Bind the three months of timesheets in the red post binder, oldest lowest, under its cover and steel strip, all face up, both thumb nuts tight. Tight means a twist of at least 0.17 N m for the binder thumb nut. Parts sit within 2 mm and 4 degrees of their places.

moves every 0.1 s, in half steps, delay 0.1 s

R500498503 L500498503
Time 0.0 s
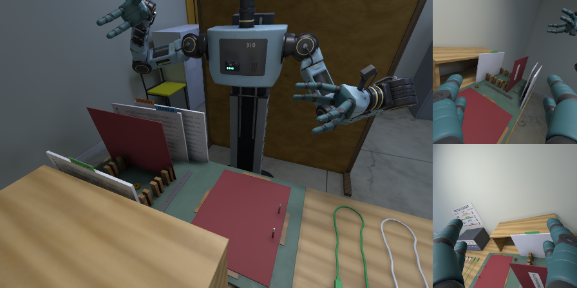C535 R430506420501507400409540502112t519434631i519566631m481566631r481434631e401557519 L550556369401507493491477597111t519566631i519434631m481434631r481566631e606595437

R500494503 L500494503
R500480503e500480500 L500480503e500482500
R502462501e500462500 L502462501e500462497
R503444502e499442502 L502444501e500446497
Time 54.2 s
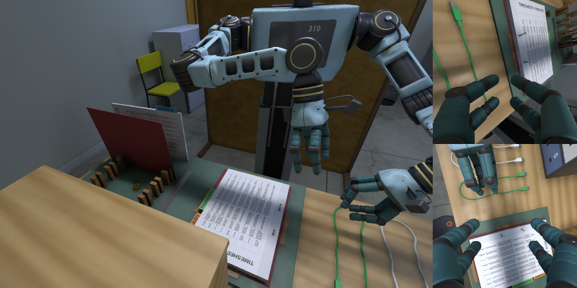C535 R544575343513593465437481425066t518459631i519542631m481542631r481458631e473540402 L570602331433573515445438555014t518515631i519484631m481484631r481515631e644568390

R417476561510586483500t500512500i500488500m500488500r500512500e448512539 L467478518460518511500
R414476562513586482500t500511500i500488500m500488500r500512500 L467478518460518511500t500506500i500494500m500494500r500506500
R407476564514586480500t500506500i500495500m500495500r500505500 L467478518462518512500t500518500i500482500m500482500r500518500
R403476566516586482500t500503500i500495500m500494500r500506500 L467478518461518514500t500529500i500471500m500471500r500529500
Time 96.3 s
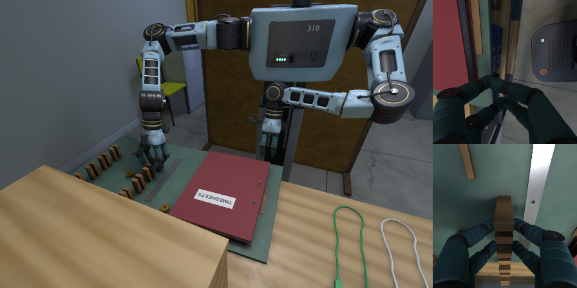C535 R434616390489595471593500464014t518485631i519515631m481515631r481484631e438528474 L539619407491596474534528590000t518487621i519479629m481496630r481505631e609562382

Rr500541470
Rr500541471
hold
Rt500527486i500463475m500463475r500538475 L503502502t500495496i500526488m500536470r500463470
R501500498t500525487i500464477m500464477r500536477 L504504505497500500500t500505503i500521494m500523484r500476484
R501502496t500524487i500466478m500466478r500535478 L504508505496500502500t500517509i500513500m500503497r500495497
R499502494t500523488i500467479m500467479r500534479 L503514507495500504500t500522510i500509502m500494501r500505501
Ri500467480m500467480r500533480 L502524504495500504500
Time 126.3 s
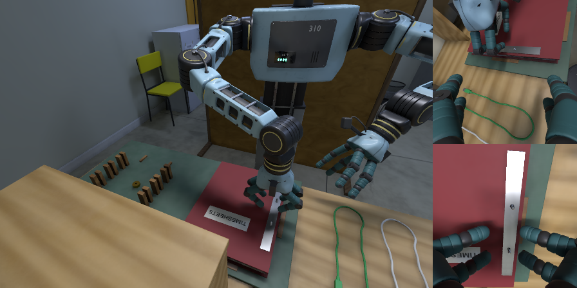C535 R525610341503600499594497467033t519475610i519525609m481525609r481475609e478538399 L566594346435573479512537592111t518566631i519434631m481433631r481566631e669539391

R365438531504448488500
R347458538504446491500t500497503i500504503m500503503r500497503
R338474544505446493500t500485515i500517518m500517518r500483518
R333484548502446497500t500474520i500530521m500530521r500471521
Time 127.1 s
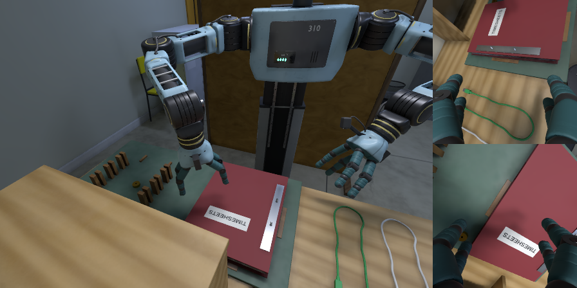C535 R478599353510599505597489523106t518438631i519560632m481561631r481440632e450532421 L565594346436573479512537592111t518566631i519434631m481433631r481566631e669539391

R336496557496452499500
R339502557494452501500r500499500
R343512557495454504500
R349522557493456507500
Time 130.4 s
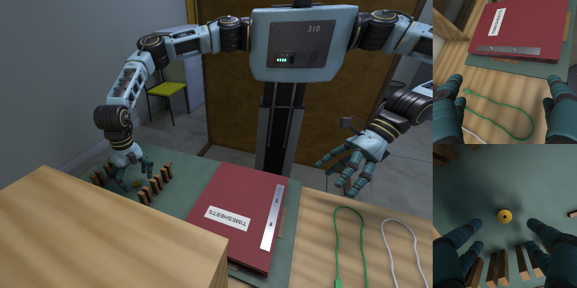C535 R425615372500600500570500571057t519463632i519536631m481536631r481461632e440534443 L565594346436574479512537592111t518566631i519434631m481433631r481566631e669539391

R503534502t500505500i500495500m500495500r500505500
R504534501t500504500i500497500m500497500r500505500
R503528502t500504499i500495499m500495499r500505499
R502520501t500508498i500488498m500488498r500511498
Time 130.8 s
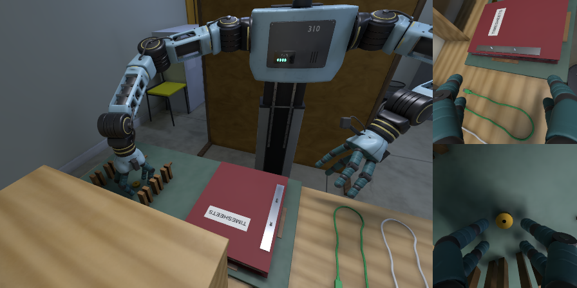C535 R425621372500600500570500571042t519471632i519529631m481529631r481469632e441536441 L565594346436574479512537592111t518566631i519434631m481433631r481566631e669539391

Rt500500499i500499500m500499500r500502500
Rt500498500i500503500m500503500
Rt500496501
R502500501t500505500i500496500m500496500r500505500
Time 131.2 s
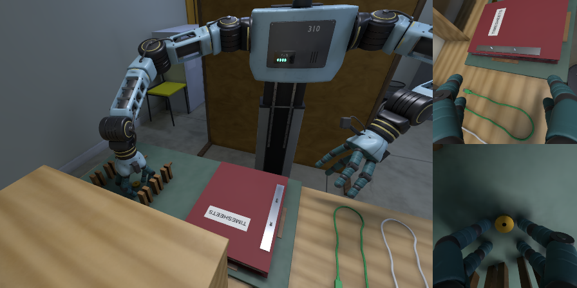C535 R425623372500600500570500571037t519473631i519526631m481526631r481473631e441537440 L565594346436574479512537592111t518566631i519434631m481433631r481566631e669539391

Rt500506500i500495500m500495500
Rt500508498i500487497m500487497r500513496
Rt500517494i500473489m500473489r500529488
Rt500526488i500461478m500461478r500540477
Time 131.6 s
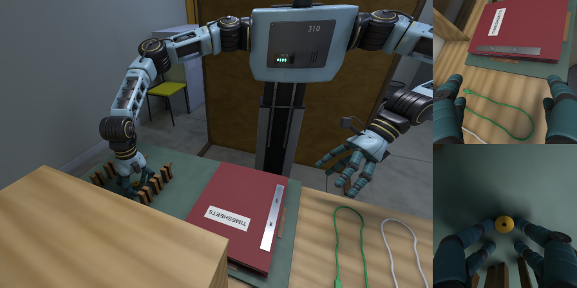C535 R425623372500600500570500571023t519480630i519519630m481519630r481482630e441537440 L565594346436574479512537592111t518566631i519434631m481433631r481566631e669539391

Rt500526487i500463477m500466478r500534478
Rt500527487i500463477m500475484r500525484
hold
hold
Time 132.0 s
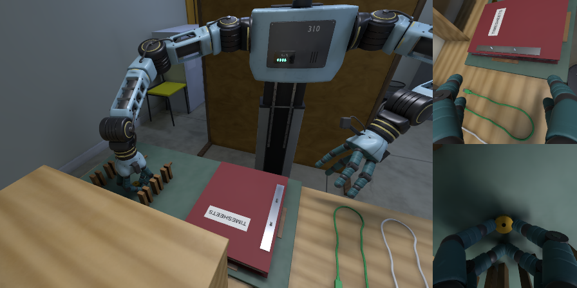C535 R425623372500600500570500571017t519483629i519516629m481505625r481496625e441537440 L565594346436574479512537592111t518566631i519434631m481433631r481566631e669539391

Ri500462475m500474482
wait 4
R504496501
hold
hold
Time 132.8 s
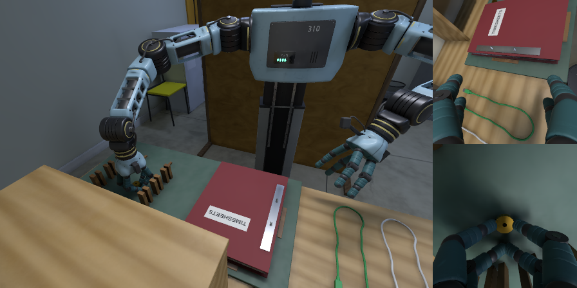C535 R425623372500600500570500571017t519483629i519517629m481505626r481496626e441537440 L565594346436574479512537592111t518566631i519434631m481433631r481566631e669539391

hold
hold
R503490502
R503480502
R503460502500494500500
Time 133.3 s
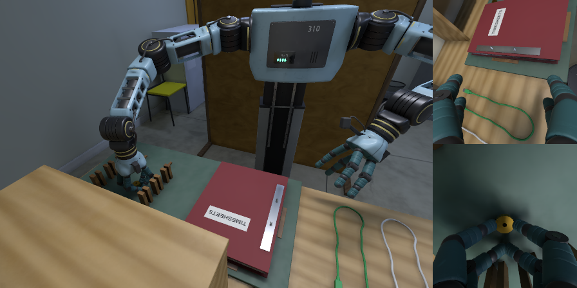C535 R425622371500600500570500571017t519483629i519517629m481505626r481496626e441536440 L565594346436574479512537592111t518566631i519434631m481433631r481566631e669539391

R504444501500486500500
R507430497500470497500
R513426492498452496500
R518432488497436493500e498476503
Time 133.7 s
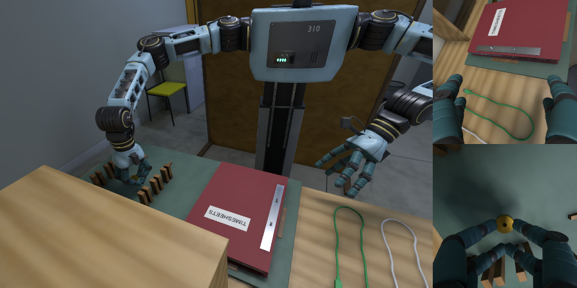C535 R426614371501600499563500578017t519483629i519517629m481505626r481496626e440534443 L565594346436574479512537592111t518566631i519434631m481433631r481566631e669539391

R527440483497424493500
R537450480497416493500
R547458475497412493500
R558466470497406493500
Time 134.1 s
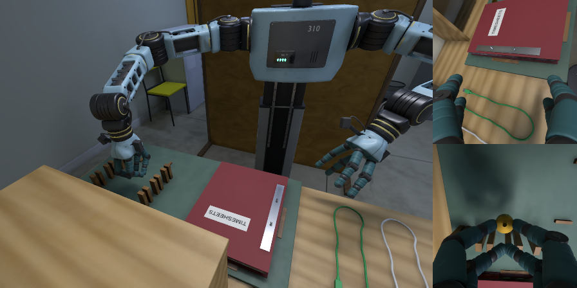C535 R430604368505600499526500597017t519483629i519517629m481505626r481496626e440531443 L565594346436574479512537592111t518566631i519434631m481433631r481566631e669539391

R566472466497402493500t500524488i500461474r500525482
R576478463497398493500
R584484462497396493500
R591490459496392495500
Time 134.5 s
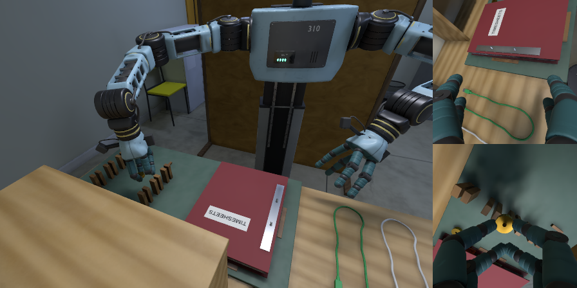C535 R441600362508600501472501596017t519483629i519517629m481505626r481496626e441531438 L565594346436574479512537592111t518566631i519434631m481433631r481566631e669539391

R597496457496388495500
R601500455496384495500
R606504455496382495500e540504430
R609508455496380495500e547504428
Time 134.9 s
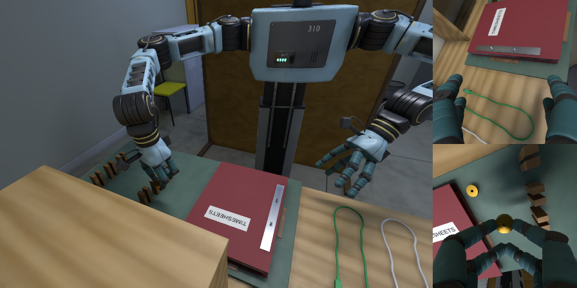C535 R456600355509599505421504561017t519483629i519516629m481505626r481496626e445532429 L565594346436574479512537592111t518566631i519434631m481433631r481566631e669539391

R611508454496380495500
R611510454493378495500
R613510456493378495500
R613510456492378497500
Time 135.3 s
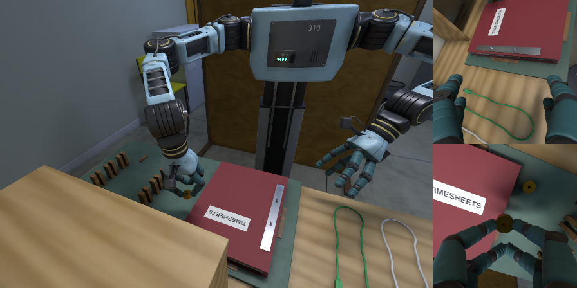C535 R473602347507599509400507498017t519483629i519516629m481505626r481496626e453532418 L565594346436574479512537592111t518566631i519434631m481433631r481566631e669539391

R615510457492378497500
R614510458492380497500
R614510458491380496500
R615510459491380496500
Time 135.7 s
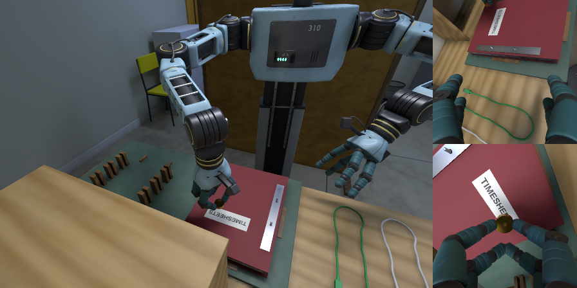C535 R491603339502600508424507435017t519483629i519516629m481505626r481496626e463534407 L565594346436574479512537592111t518566631i519434631m481433631r481566631e669539391

R614508461490380497500
R609508465490384497500
R599506468490394497500
R577506474491416499500
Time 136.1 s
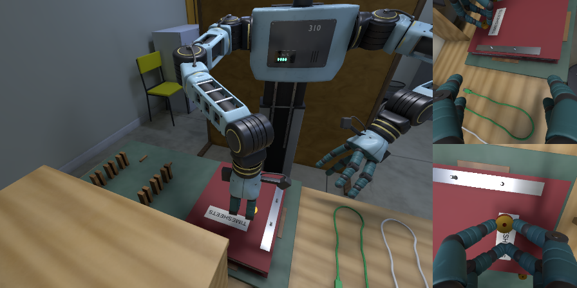C535 R509605332500600504480504402017t519483629i519516629m481505626r481496626e476536400 L565594346436574479512537592111t518566631i519434631m481433631r481566631e669539391

R557502482492440497500
R531500491496466499500
hold
R504500501498494499500
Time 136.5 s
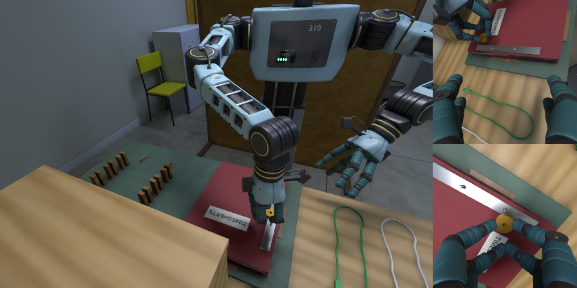C535 R518606329500600501513501401017t519483629i519516629m481505626r481496626e484536396 L566594346436573479512537592111t518566631i519434631m481433631r481566631e669539391

R500498503498498499500
hold
hold
hold
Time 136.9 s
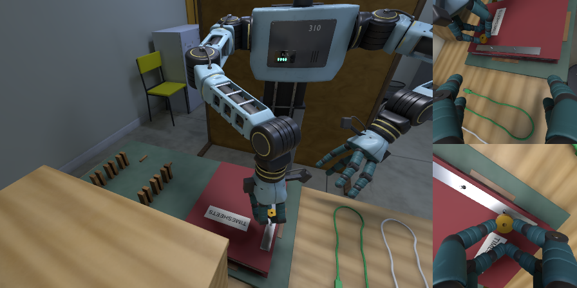C535 R519606329500600500514500401017t519483629i519516629m481505626r481496626e484536396 L565594346436573479512537592111t518566631i519434631m481433631r481566631e669539391

hold
hold
R497500505
Rt500524489i500461473
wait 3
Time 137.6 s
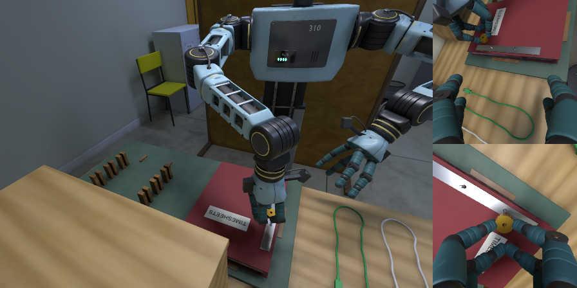C535 R518606329500600500514500401017t519483629i519516629m481505626r481496626e484536396 L565594346436573479512537592111t518566631i519434631m481433631r481566631e669539391

R500504503
R503512502
R506522502
R508530503499498502500
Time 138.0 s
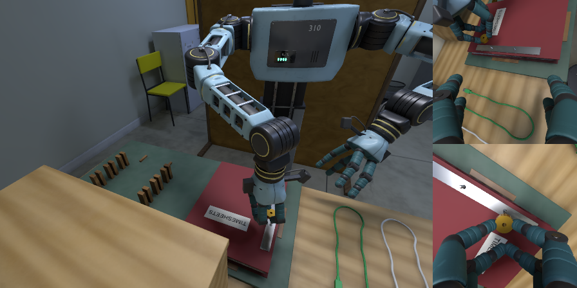C535 R519607329500600500514500401017t519483629i519516629m481505626r481496626e484537396 L565594346436573479512537592111t518566631i519434631m481433631r481566631e669539391

R507526505
R502520504
R500512503
R500510503
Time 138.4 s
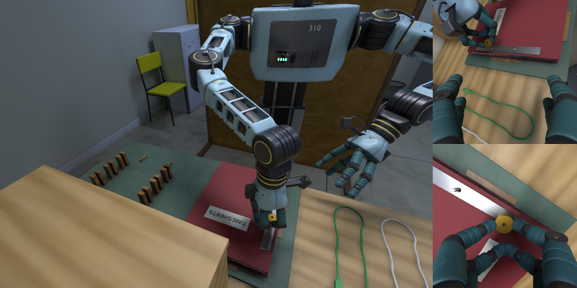C535 R520611329499600500515500401017t519483629i519516629m481505626r481496626e486539396 L566594346436573479512537592111t518566631i519434631m481433631r481566631e669539391

hold
R502504501
hold
R497500500
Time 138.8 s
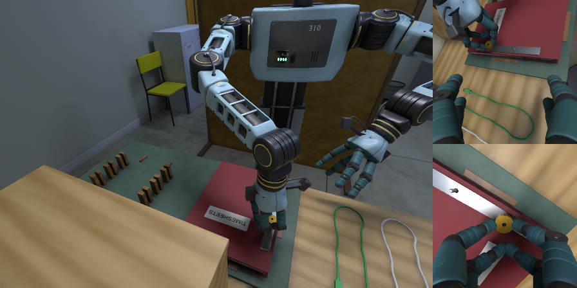C535 R520613329499600500515500401017t519483629i519516629m481505626r481496626e487539396 L565594346436573479512537592111t518566631i519434631m481433631r481566631e669539391

R495500504
R495500507
R498500506
R501500506
